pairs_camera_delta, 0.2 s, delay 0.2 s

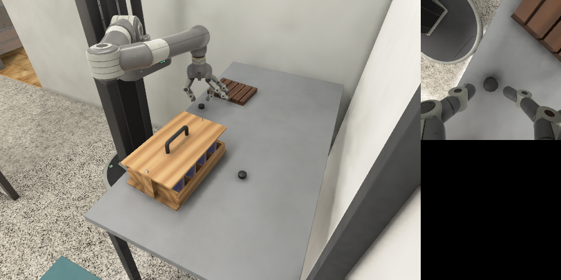R -44 -203 1266, 3 76 65, 100 -3 0, 45, tips 0 -38 176, 30 124 158, 0 31 178, -30 121 160. Base. Camera 741, 0 -75 -66

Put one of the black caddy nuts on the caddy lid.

position x=+1 y=+7 z=+3 rotation rx=+0.1 ry=+0.5 rz=+0.2 grip=+1 thumb thumb_x=+0 thumb_y=+2 thumb_z=+0 index index_x=+0 index_y=+1 index_z=+0 middle middle_x=+0 middle_y=+3 middle_z=+0 ring ring_x=+0 ring_y=+2 ring_z=-2 | base forward=+0 left=+0 turn_left=+0.0
